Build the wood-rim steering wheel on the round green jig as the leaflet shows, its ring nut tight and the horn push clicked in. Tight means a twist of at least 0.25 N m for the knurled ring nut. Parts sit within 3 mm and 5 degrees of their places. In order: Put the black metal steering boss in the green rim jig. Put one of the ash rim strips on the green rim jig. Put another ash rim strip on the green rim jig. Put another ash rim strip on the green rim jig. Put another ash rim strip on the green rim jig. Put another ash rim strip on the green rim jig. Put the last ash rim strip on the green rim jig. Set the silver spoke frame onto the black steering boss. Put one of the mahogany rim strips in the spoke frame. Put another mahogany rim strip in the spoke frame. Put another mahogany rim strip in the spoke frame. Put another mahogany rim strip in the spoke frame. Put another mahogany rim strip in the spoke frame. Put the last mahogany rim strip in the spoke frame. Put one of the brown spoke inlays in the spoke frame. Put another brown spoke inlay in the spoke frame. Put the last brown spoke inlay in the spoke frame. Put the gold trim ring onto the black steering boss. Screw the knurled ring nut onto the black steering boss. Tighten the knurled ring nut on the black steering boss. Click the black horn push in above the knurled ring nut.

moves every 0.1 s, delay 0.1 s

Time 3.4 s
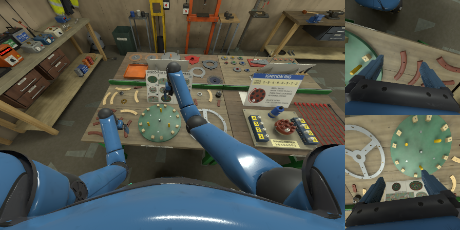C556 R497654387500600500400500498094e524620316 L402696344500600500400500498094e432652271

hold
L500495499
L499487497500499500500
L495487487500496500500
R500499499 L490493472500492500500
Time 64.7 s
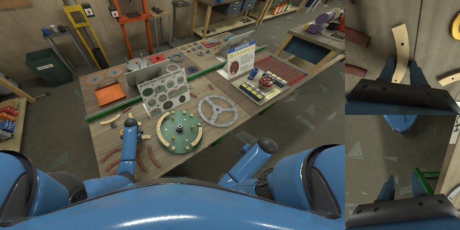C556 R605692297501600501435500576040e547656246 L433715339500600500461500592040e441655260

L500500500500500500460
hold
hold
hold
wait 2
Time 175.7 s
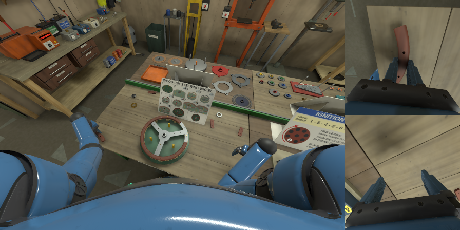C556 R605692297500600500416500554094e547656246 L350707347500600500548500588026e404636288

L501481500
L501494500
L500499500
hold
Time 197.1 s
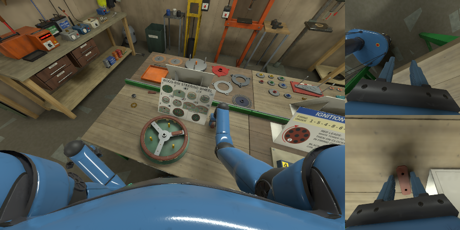C556 R580715370500600500401500513040e561644293 L385692294500600500451500587041e444656245

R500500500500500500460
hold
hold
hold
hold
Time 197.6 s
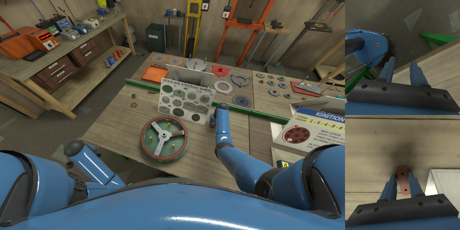C556 R580715369500600500401500513026e561644293 L385692294500600500451500587041e444656245

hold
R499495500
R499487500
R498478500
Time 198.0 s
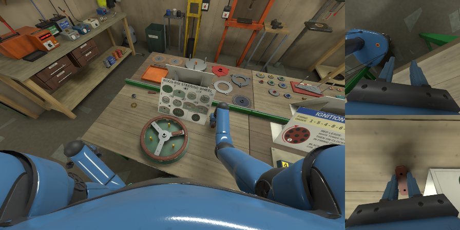C556 R579712370500600500401500513025e560644292 L385692294500600500451500587041e444656245

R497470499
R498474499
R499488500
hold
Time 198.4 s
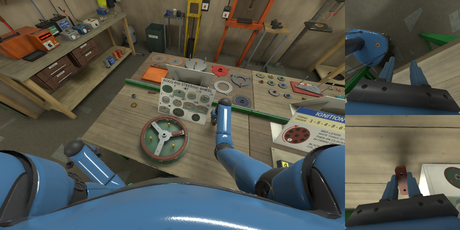C556 R579702370500600500401500513026e560644292 L385692294500600500451500587041e444656245

hold
hold
hold
R498489496500498500500
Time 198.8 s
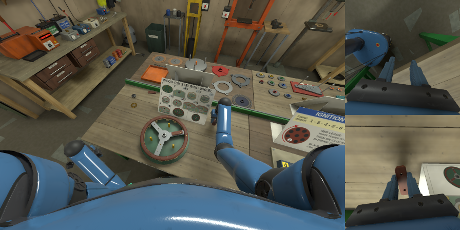C556 R579703370500600500401500513025e560644292 L385692294500600500451500587041e444656245

R494479492500495500500
R484477485500493500500
R473479478499492500500
R464486475499490500500
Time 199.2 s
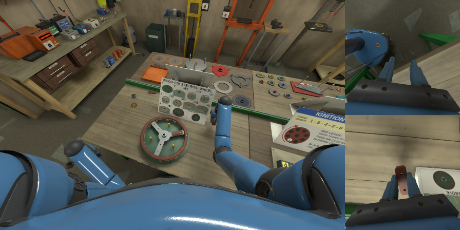C556 R570692362501600500400501502025e557648285 L385692294500600500451500587041e444656245

R458494475499489500500
R454498476499490500500
R452498479500490501500
R451499482500489501500
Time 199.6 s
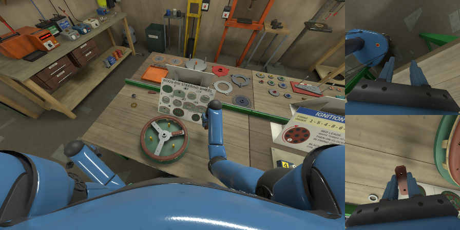C556 R549691352501600501401501485025e550652275 L385692294500600500451500587041e444656245

R451501484500489501500
R449501488499490501500
R448500493499490500500
R447501498500490500500
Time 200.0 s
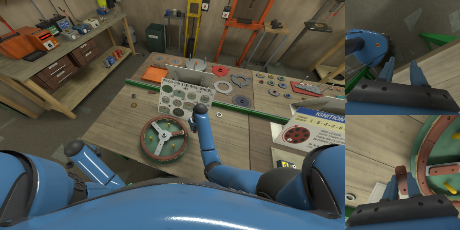C556 R526691348501600500405501469025e545653272 L385692294500600500451500587041e444656245

R446502502500490501500
R445501503500489501500
R445500503500489501500
R445499506500490501500
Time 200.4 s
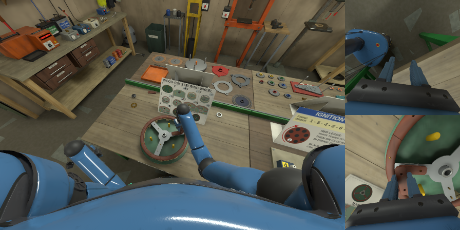C556 R505692348501600500410500456025e537650277 L385692294500600500451500587041e444656245

R446499509500490501500
R447499511500490500500
R448500511500490500500
R451501510501490501500
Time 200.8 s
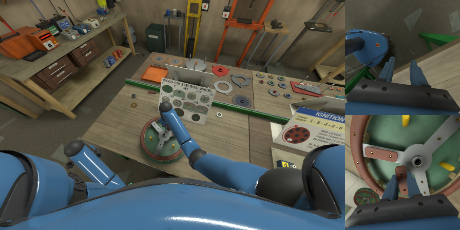C556 R478692353501600500419501441025e524643287 L385692294500600500451500587041e444656245

R457502508501491501500
R470505505500494501500
R483508503500497501500
R493506501
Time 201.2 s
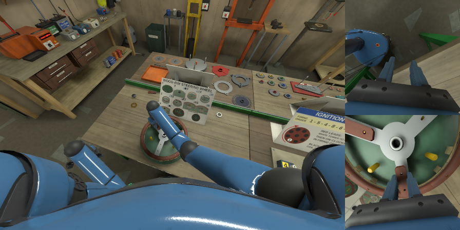C556 R467694355500600500424500435025e516637292 L385692294500600500451500587041e444656245

hold
R500500500500499500500
hold
R500500500500500500500
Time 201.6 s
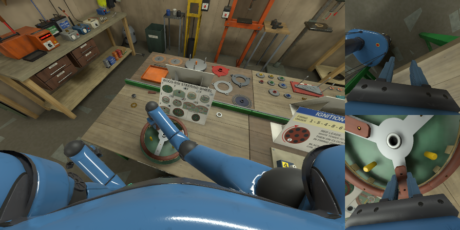C556 R466695355500600500425500434025e515637292 L385692294500600500451500587041e444656245

hold
R501502502
R501505504
R501506503500501500500
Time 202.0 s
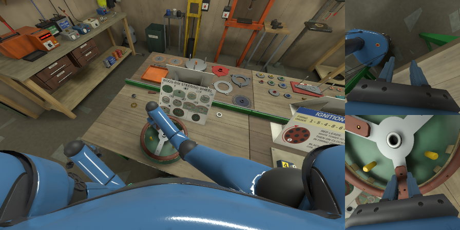C556 R466696356500600500425500434025e515637293 L385692294500600500451500587041e444656245

R501506501
R501506501
R500507501
R500509501
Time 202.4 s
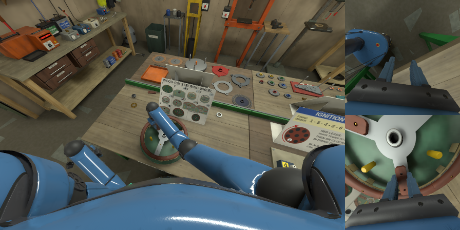C556 R466699357500600500424500435025e515636294 L385692294500600500451500587041e444656246

R501510501
R500504502
R500500502
hold
hold
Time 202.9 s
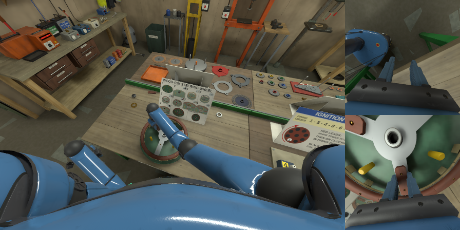C556 R467700357500600500424500435025e515636294 L385692294500600500451500587041e444656246

R500500502500500500515
hold
hold
hold
hold
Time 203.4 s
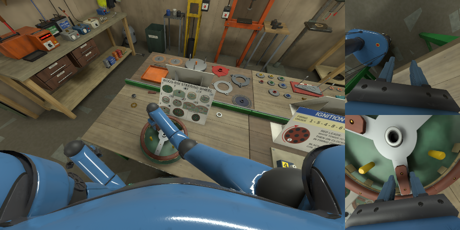C556 R467700357500600500424500435040e515636294 L385692294500600500451500587041e444656245

hold
R500493499
R501483500
R509480497500497500500
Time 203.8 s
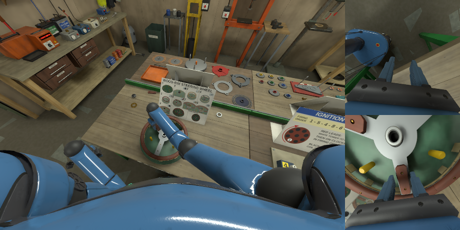C556 R467698357500600500424500435040e515636294 L385692294500600500451500587041e444656245

R523485490500494500500
R536492484500491500500
R545498480500489500500
R549500478500488500500
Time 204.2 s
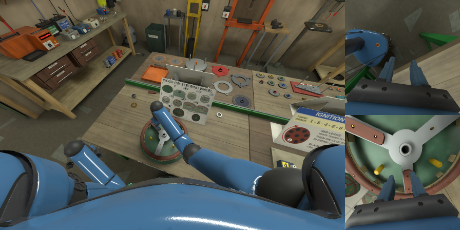C556 R481692351500600500433500425040e526645285 L385692294500600500451500587041e444656245

R550499477500488499500
R550498478499488499500
R549498480499488499500
R548499480500488500500
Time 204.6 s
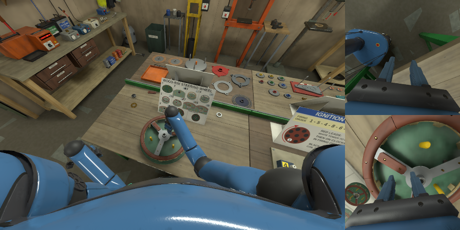C556 R500691343500600500446500416040e538652272 L385692294500600500451500587041e444656245

R548500479500488500500
R548500478499487499500
R547499479500487499500
R548500479500488499500
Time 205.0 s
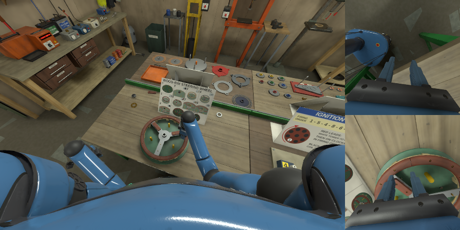C556 R521691333499600500464500407040e547655259 L385692294500600500451500587041e444656245

R548502478500488499500
R548502479500488499500
R549501480500488499500
R550500480499488499500
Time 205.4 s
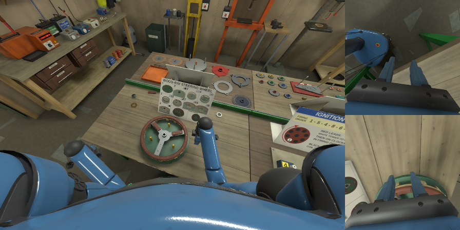C556 R546691323500600501484501401040e550656246 L385692294500600500451500587041e444656245

R550499480499488499500
R549499480500488499500
R548501479500488499500
R548502479500488499500
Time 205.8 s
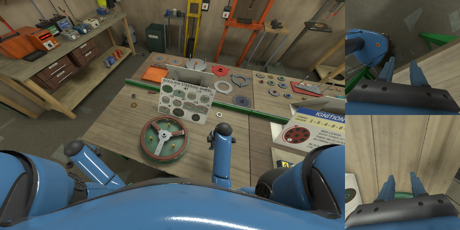C556 R565691315499600500500500400040e547655240 L385692294500600500451500587041e444656245

R548502480500488499500
R549502480500488499500
R549502480499488499500
R547501482499488499500
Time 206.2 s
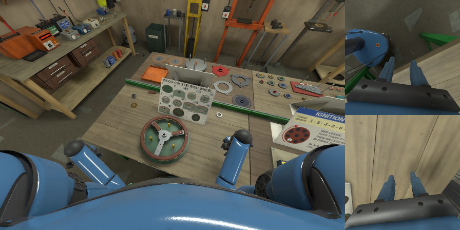C556 R586692306499600501518501402040e545655242 L385692294500600500451500587041e444656245

R542499484500489499500
R534499486500491499500
R525500489499493499500
R515500493499496499500
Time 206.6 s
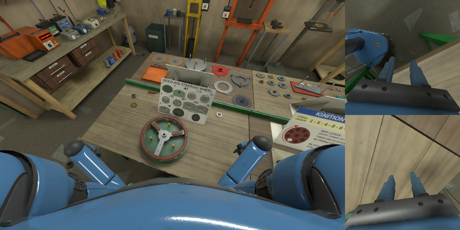C556 R603692299499600500534500406040e547656247 L385692294500600500451500587041e444656245

R507500497
hold
hold
hold
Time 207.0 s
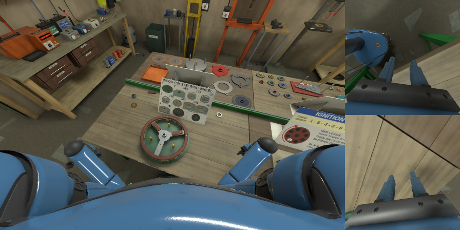C556 R605692298500600500535500406040e548656247 L385692294500600500451500587041e444656245

B500501498
B499504493
B498508487
B496512480
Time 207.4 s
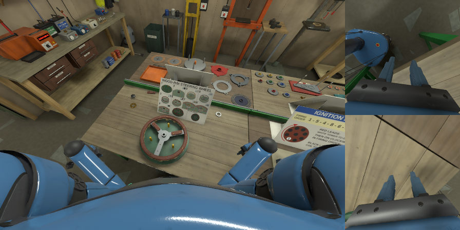C556 R605692298500600500535500406040e548656248 L384692294500600500451500587041e444656245

B495516472
B494520465
B494523459
B493527453
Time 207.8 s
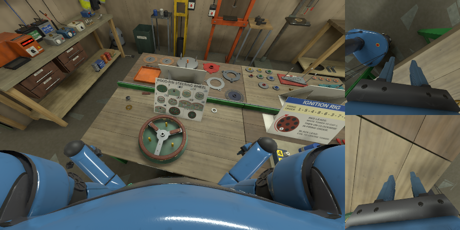C556 R605692298500600500535500406040e548656247 L385692294500600500451500587041e444656245

B492530447
B492534442
B491537437
B490539433
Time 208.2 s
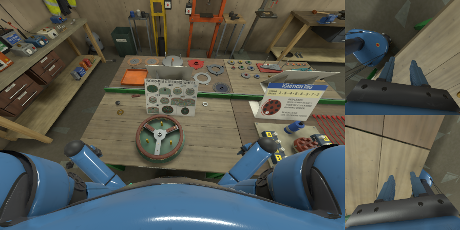C556 R605692298500600500535500406040e549656249 L385692294500600500451500587041e445656245

B490541429
B490543425
B490544423
B490546421
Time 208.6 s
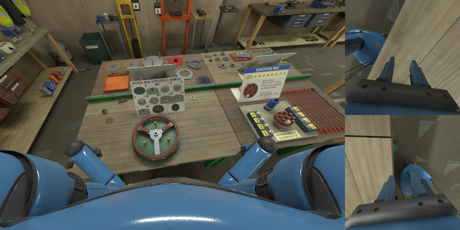C556 R605692298500600500535500406040e548656248 L385692294500600500451500587041e444656246

B489547420
B489547419
B489547419
B489547419
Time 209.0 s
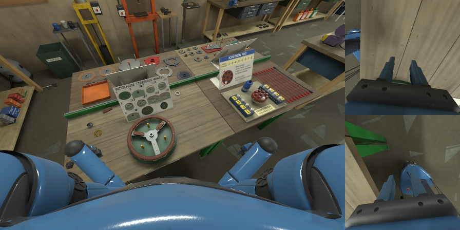C556 R605692298500600500535500406040e548656248 L385692294500600500451500587041e444656246

B489546420
B490545422
B490544424
B490542427
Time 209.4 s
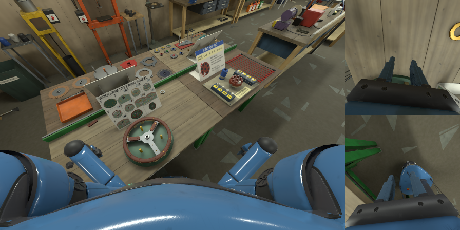C556 R605692298500600500535500406040e548656247 L385692294500600500451500587041e444656246

B490539431
B491537435
B491535440
B492532446
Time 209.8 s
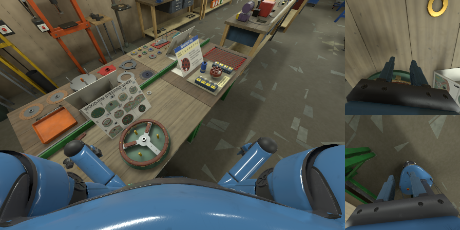C556 R605692298500600500535500406040e548656248 L385692294500600500451500587041e444656246

B493529450
B493525456
B494521463
B495518469
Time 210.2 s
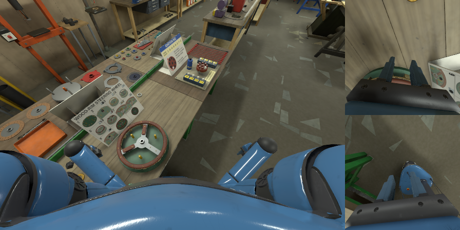C556 R606692298500600500535500406040e549656248 L385692294500600500451500587041e445656245

B496514475
B497509483
B499505491
hold
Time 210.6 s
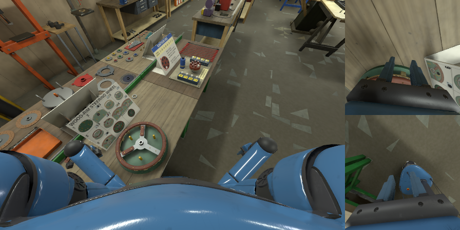C556 R606692298500600500535500406040e548656248 L385692294500600500451500587041e444656246

hold
hold
hold
hold
